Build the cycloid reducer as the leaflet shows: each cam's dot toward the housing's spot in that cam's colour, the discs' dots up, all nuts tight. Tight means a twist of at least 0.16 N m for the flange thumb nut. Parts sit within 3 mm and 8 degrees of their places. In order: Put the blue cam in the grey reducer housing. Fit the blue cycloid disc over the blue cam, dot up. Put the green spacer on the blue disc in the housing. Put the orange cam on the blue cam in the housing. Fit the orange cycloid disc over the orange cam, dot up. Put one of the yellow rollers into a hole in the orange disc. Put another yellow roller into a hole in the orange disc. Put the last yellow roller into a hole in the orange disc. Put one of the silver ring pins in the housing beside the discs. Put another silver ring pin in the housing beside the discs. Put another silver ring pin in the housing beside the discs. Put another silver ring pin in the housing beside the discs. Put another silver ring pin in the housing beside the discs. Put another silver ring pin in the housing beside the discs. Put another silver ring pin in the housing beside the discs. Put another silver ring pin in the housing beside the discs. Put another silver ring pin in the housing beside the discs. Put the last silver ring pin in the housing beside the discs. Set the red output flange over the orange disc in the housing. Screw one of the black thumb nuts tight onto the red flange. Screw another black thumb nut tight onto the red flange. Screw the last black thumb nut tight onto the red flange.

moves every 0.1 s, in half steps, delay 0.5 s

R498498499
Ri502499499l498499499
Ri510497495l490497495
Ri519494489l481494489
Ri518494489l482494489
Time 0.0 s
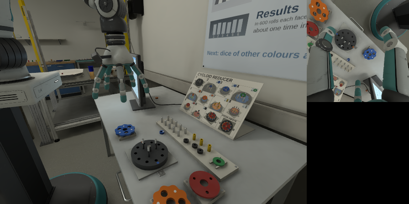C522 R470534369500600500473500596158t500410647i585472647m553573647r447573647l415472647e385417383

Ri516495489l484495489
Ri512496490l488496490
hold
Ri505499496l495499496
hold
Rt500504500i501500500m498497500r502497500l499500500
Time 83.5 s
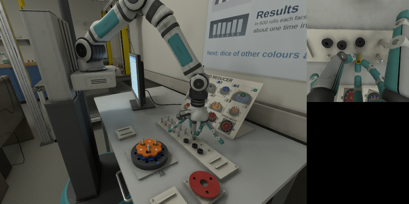C522 R545596388500600500542500591012t500487647i611464631m509513646r492511647l387464629e487454413

R498464499i494502505l506502505
R489434495500504500500i496501503r509488491l506502505
R474416489500512500500i498501502l506502505
R444432470500530500500m492489493l506502505
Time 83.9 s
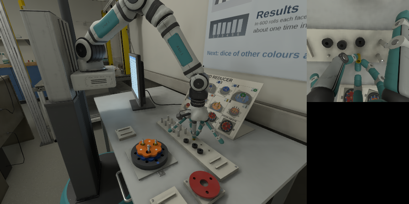C522 R545596388500600500542500591010t500488647i611464631m509512647r493510647l387464629e487454413

R413462454502548501500r508488492l506502504
R392484440502558501500i499500500l503501502
R383494435500564500500
R379498434500566500500t500515491i498500501m492489492l503501502
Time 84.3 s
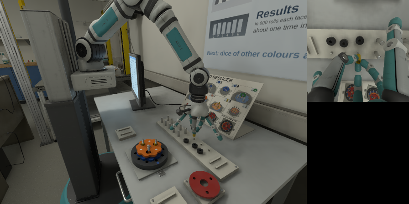C522 R545588388500600500543500590008t500489646i602467639m508511646r493510646l394466635e483448414

R381498435499564502500i495501503
R386500438499560502500
R401500446499554502500
R433498463499536502500
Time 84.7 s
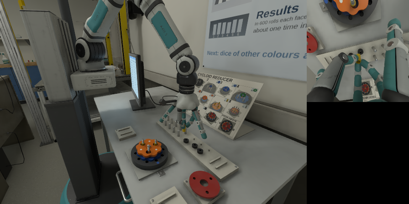C522 R528578378500600500570499571008t500489646i600468640m508511646r493510646l401468641e471437411

R465498482499518502500
R487500494
hold
R499498502
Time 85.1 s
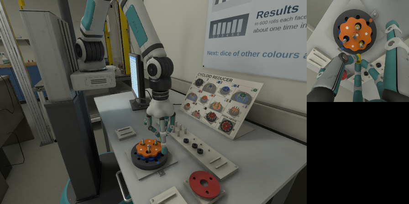C522 R502579364501600500595499530008t500489646i596468642m508511646r493510646l404469642e459432404

hold
hold
hold
hold
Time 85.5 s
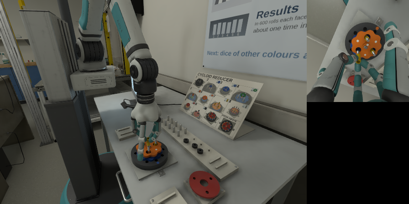C522 R492579358500600500599500512008t500489646i595469643m508511646r493510646l404469642e454431401

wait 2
R502504501498502499500
R502510499
R501512498
R498512499
hold
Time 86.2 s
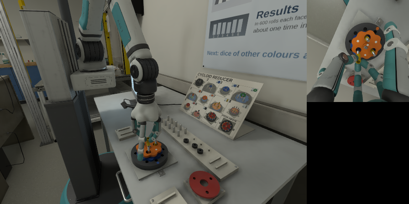C522 R492578358500600500599500512008t500489646i595469643m508511646r493510646l404469642e454431401

hold
R497500503
R498494501
R498490501
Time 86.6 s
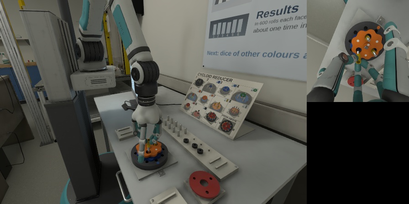C522 R493580358500600499599500511008t500489646i595469643m508511646r493510646l404469642e455433400

R498488501
R498490501
hold
hold
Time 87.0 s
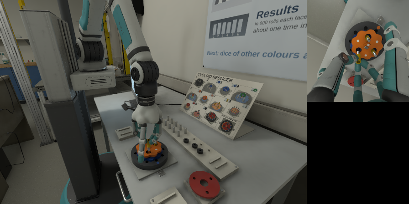C522 R493580358500600499599500511008t500489646i595469643m508511646r493510646l404469642e455433400

hold
R500504500
R500510500
R499512502
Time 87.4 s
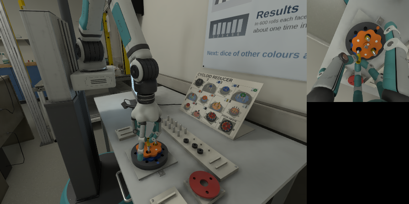C522 R492578358500600499599500511008t500489646i595469643m508511646r493510646l404469642e454431401

R499510502
R500506500
hold
hold
hold
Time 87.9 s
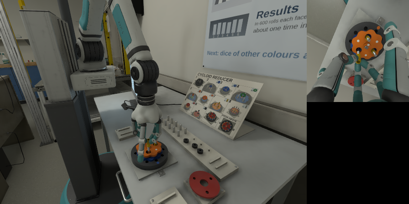C522 R492580358500600500599500511008t500489646i595469643m508511646r493510646l404469642e455432400

R498506501i499501500r509488491
R499518502
R499534502
R499546502i497501501
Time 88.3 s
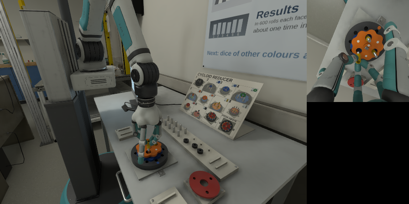C522 R492581358500600500599500511008t500489646i595469643m508511646r493510647l404469642e456433400

R500538500i496501502
R500524500
R500510500501500498500
hold
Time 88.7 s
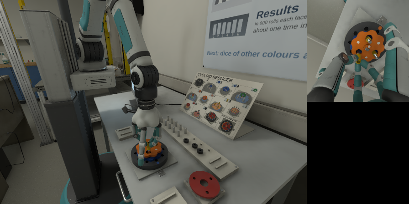C522 R492584358500600500599500511008t500489646i593470643m508511646r493510646l404469642e457434399

R499504502
hold
hold
R499496502
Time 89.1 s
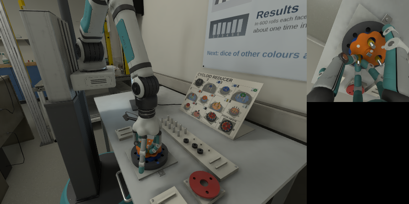C522 R492591358500600500599500511008t500489646i590471645m508511645r494509646l404469642e460439395

R499492502
R499492502493500496500
R499492504487500494500
R499494504491500495500
R499502502
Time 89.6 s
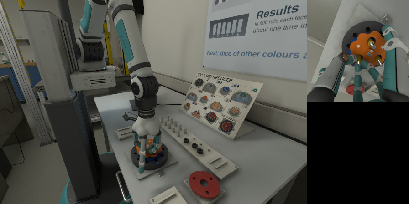C522 R492591358500600500599500511008t500489646i589471645m508511646r493509646l404469642e460439395

R500506500
R499508502
R500506500502500501500
R500504500505500503500
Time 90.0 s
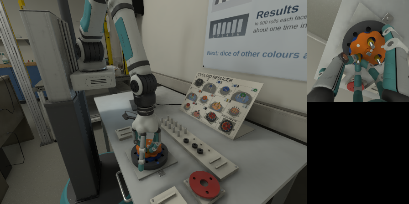C522 R492590358503600494599498511008t500489646i589471645m508511646r493509646l404469642e459437396

R500500500509500505500
R502498501508500502500
R500500500504500501500
hold
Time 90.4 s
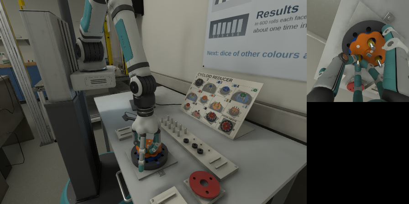C522 R492592358503600495599498511008t500489646i589471645m508511646r493509646l404469642e460438396

hold
Rt500512493m494493495r506491494
Rt500504498m498497498r502497498
Rt500499500m500501500r500501500
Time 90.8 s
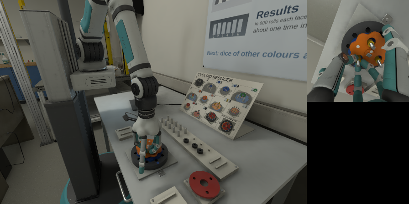C522 R492592358501600500599499511008t500489646i589471645m508511646r493509646l404469642e460439395

hold
Rt500499500m500501500r500501500
Rm501501500r499501500
Rt500497500m502502500r498502500
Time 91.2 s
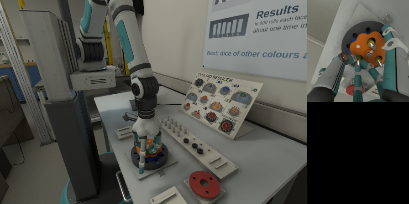C522 R492592358500600500599500511008t500489646i589471645m508511646r493510646l404469642e460440394

Rt500492500i508498496m504506500r495506500l494498496
Rt500490499i513496492l491497494
Rt500491499i516495490m502504500l488496491
Rt500493500i513496491m501501501l490497491
Rt500499501i512496491l492498493
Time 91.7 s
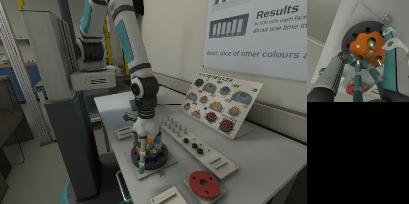C522 R492592358500600500599500511012t500487647i589471645m509512646r492511647l404469642e460440394

Rt500502501l493498494
Rt500504500i505498495l493498494
Rt500504498i501499499m497496498r502497498l496498496
Rt500508496i497501502m495493496r505493496l501500501
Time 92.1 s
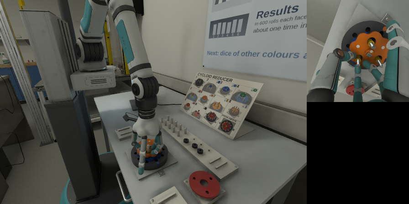C522 R492592358500600500599500511026t500478646i600468639m513517646r489516646l396466637e460440394

Rt500500501i503499497m500501500r500501500l499500499
Rt500498502i503499497m502503502r498502502l499500499
Ri503499497m503504502
Rl498499498
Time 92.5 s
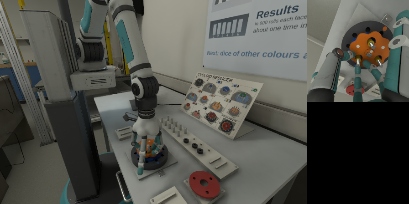C522 R492592358500600500599500511027t500478646i612464630m513517647r488517646l389464631e460440394

R499496502
R499484502r500501500
R500470500r500501500l499500499
R499448502
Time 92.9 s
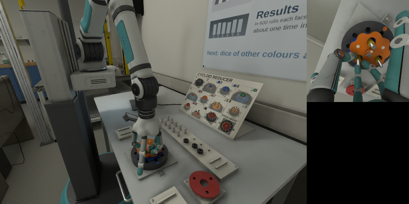C522 R492592358500600500599500511022t500480646i612463630m511515646r489515645l389464631e460440394

R504436507500498500500
R521454529500492500500l499499499
R545482549502488501500l498499498
R568496572502482501500
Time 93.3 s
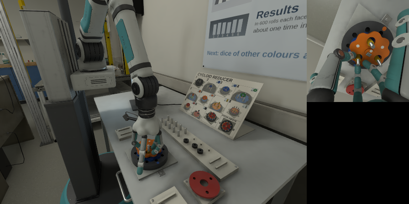C522 R493590358500600500599500511026t500479647i612463629m512517646r488517647l387463629e459437396

R584500589500478500500l499500499
R590502597500476500500
R588508596500474500500
R582530588500476500500
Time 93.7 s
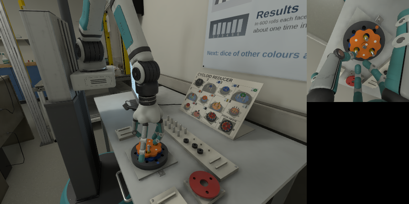C522 R495580360501600500599499514026t500479647i613463629m512517646r488517647l389464631e456432402

R572550577501480498500
R548546552502486499500
R522530527
R506514508501498498500
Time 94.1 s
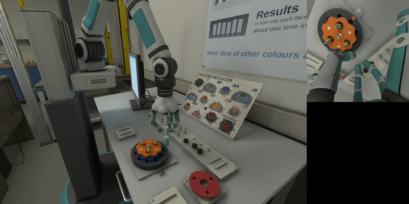C522 R512580379500600500596500529026t500479647i613463629m512517646r488517647l387463629e465433411

hold
hold
hold
hold
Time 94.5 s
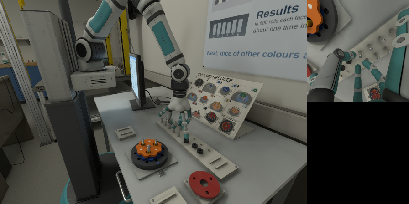C522 R527588395499600500590501543026t500479647i613463629m512517646r488517647l387463629e477440417

hold
hold
hold
R496502499
R494508498
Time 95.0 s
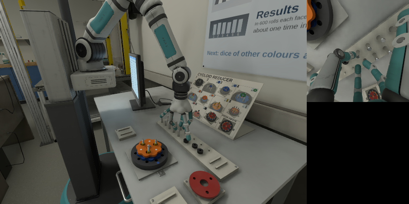C522 R529590396500600500590500544026t500479647i613463629m512517646r488517647l387463629e478441417

R496518499
R498524499t500502500m499499500r501498500
R498518499t500505500m498496500r503496500
R498510501t500505500r503495500
R498504501t500505500m497496500r503495500
Rt500505500m497496500r503495500
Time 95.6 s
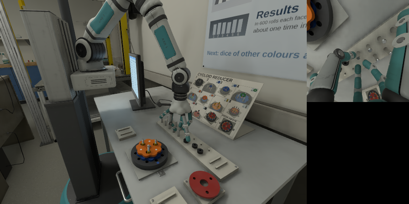C522 R528593396500600500590500544026t500479647i613463629m512517646r488517647l387463629e479443417

Rt500505500m497496500r504495500
Rt500505500m497496500r504495500
Rt500505500m497496500r504495499
R498494499t500505497i500500501m497497498r503495497l501500500
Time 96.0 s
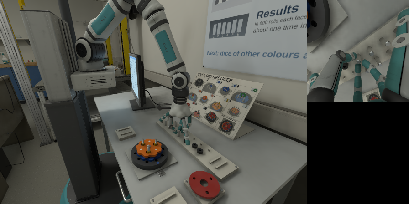C522 R528596396500600500590500544018t500483647i613463629m511514646r490514647l387463629e481445416

R498480499t500513492i496501503m493491493r508490492l504501504
R496460499t500520485i494502505m489485487r512484486l506502505
R485430494500506500500t500521485i492503507m488485487r512484486l506502505
R467412485500516500500t500520486i494502505l507502506
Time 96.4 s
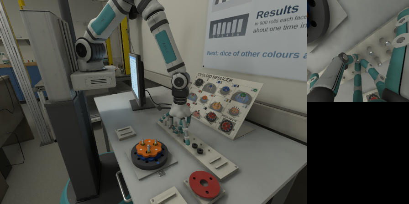C522 R528596396500600500590500544009t500488648i613463629m508511647r493510648l387463629e481445416

R428436468500534500500i497501503r511485488l505502504
R391472450500550500500t500519487i498501501l503501502
R372492439502560501500i498501501
R366498435502564501500i497501502l502501502
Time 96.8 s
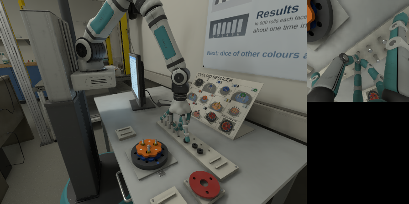C522 R527590396500600500590500544006t500490646i606465635m508510646r494508647l391465633e479442417

R370502438500562500500i495502503l504501502
R382504446499556502500
R417514461499540502500l501500500
R456522478498522501500i496501502
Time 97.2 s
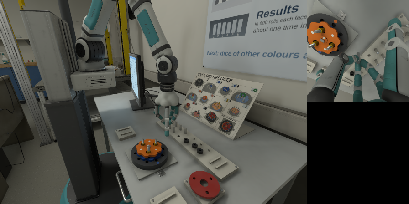C522 R509578387500600500599500515006t500490646i600467639m507510646r494508647l399467639e465430416

R483518493
R496506499499502502500
Ri497501501
hold
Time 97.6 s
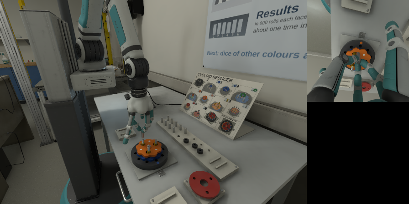C522 R483579374501600501596499471006t500490646i596469642m507510646r494508647l406469644e451426408

hold
Ri498501501
hold
hold
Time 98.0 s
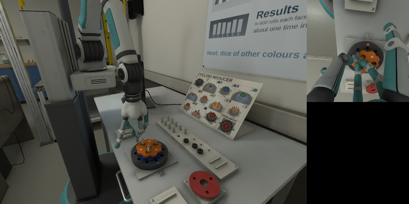C522 R479582372500600500594500465006t500490646i592470644m507510646r494508647l406469644e451427405

hold
R498506499
R496516499
R496524499
R498528499
R500526500
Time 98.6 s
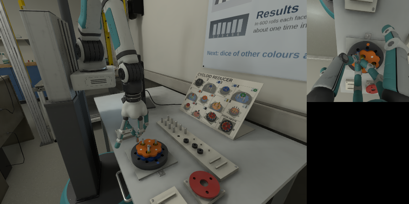C522 R479582372500600500594500465006t500490646i589471645m507510646r494508647l406469644e451427405

R500520500
R500512500
R499508502
hold
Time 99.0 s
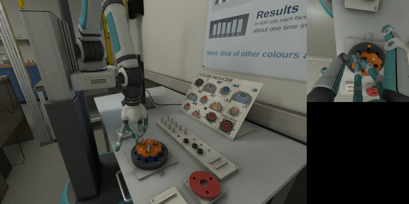C522 R479586372500600500594500465006t500490646i589471645m507510646r494508647l406469644e452430403

hold
hold
R499504502t500510494m494492494r506492494l497499498
R499510502t500501500m500499500r500499500l499500500
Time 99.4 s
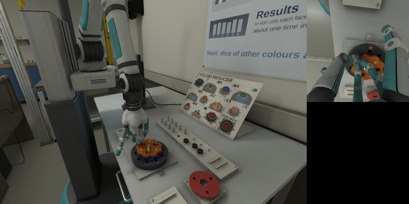C522 R479591372500600500594500465006t500490646i589471645m507510646r494508647l406469644e455433399

Rt500499500m500501500r500501500
Rm500501500r500501500
Rt500500499m500501499r500501499
R498496499t500499499i502499499m500501499r499501499
R498482499t500495499i507498497m503504499r496505499l495498497
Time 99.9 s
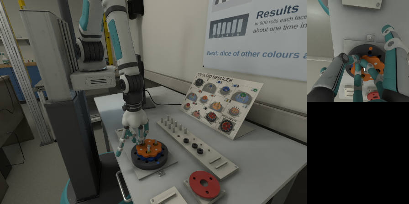C522 R479592372500600500594500465007t500489646i589471645m508510646r494509647l406469644e456433399

R501464502t500490500i515495491m505507500r493509500l490497493
R509442506t500492500i515495491r495507500l488496491
R524432513t500496501i513496491m502503501r497504501l493498494
R558452530500498500500i511496491l490497492
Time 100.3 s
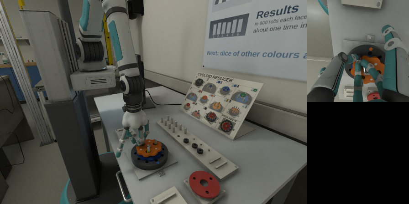C522 R479592372500600500594500465010t500487647i589471645m509511646r493510647l405469644e456434398

R595482548
R619496559500498500500i505498495l493498494
R626500563
R630502564501496498500
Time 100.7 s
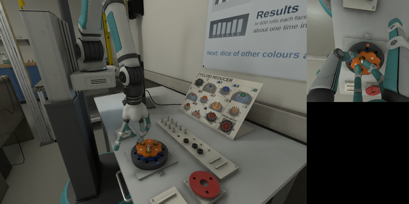C522 R481583373500600500594500465027t500479646i603467637m513517646r488517646l396466637e453429403

R628508563i501500499l498499498
R621530559502498499500
R608552554502498499500
R575552537501498498500
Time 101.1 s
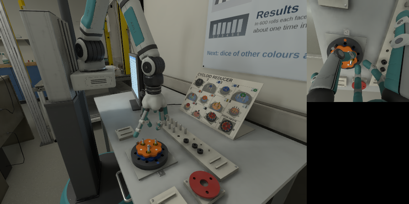C522 R502579384500600499594500466027t500479647i611464630m513517647r487518647l389464631e458428413

R540538521
R514518508
hold
hold
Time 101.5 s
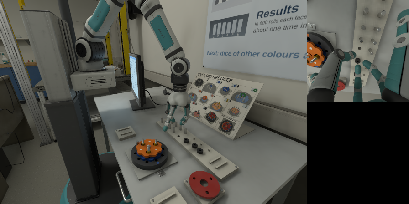C522 R530583397499600500595501468027t500479647i612464629m513517647r487518647l388464630e473436419

hold
R498502499
R498508501
R498518501
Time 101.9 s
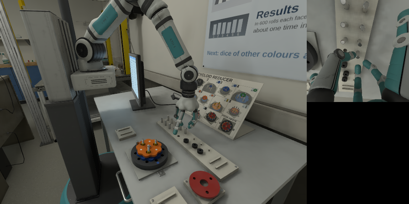C522 R538590402500600500595500469027t500479647i612464629m513517647r487518647l387463629e482444421

R500524500t500502500m499499500r501498500
R498520499t500505500m497496500r503496500
R498510499t500505500r503495500
R498504499t500506500m497496500r503495500
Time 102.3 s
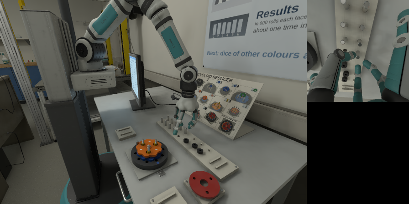C522 R538591401500600500595500469027t500479647i613464629m513517647r487518647l387463629e482444421

R498500501t500506500m497496500r504495500
Rt500505500m497496500r504495500
Rt500506500m497496500r504495500
Rt500501499m496495499r501499499
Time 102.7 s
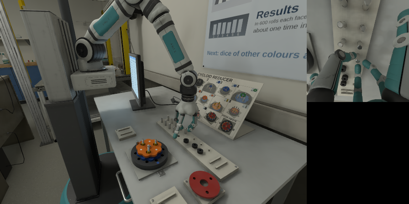C522 R538595401500600500595500469022t500482647i613464629m511515647r489516647l387463629e485447420

Rt500505497m497497498r503495497
Rt500513492i498501502m493491493r508489492l502501502
R496498499t500520487i495501504m490487489r512485488l506502505
R496498499t500516490i494502505m492490492r510488491l508502507
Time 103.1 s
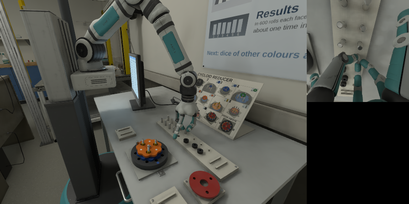C522 R538596402500600500595500469010t500488647i613464629m508511647r492511648l387463629e485448420

Ri494502505l508503507
Ri494502505l506502504
Ri494502505l504501503
R498488501i494502504l503501502
